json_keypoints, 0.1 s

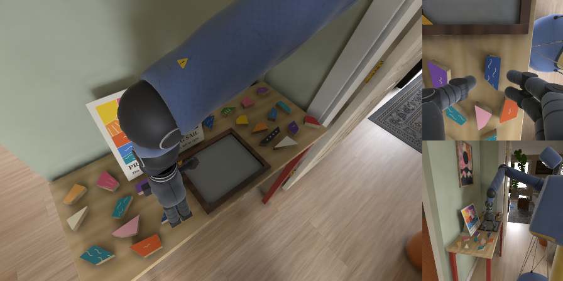R 521 234 75, 0 0 -100, -95 -31 0, 47, tips 0 -38 176, 15 32 177, -15 32 177. Base. Camera 308 216 629, 57 -21 -80, -26 -96 7
{"arm": {"points": [521.9, 234.0, 195.1, 553.5, 244.7, 75.0, 489.4, 223.9, 75.2], "thumb": [0.0, -38.1, 175.8], "index": [15.2, 31.8, 177.2], "middle": [-15.2, 31.8, 177.2]}, "base": [0.0, 0.0, 0.000]}

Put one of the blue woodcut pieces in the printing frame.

{"arm": {"points": [521.4, 234.0, 196.1, 553.3, 244.3, 76.2, 490.1, 223.7, 76.0], "thumb": [0.0, -37.1, 176.8], "index": [15.2, 35.8, 178.2], "middle": [-15.2, 35.8, 178.2]}}
